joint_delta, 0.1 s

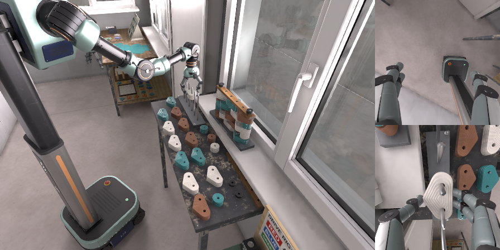R joints 38 12 58 6 -98 -154, 598 -358 139, -4 -5 -100, -84 55 0, 52, tips 0 -35 145, 12 34 146, -12 34 146. L joints 5 23 112 25 -115 99, 424 327 176, 0 0 -100, 0 -100 0, 126, tips 0 75 145, 12 -74 147, -12 -74 147. Torso joints 943. Base. Camera -295 -1039 782, 61 49 -62, 62 -78 0

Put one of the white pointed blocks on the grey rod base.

R500499491499509500485t500523494i500481496m500483497 L500500500501500500500 B500500500
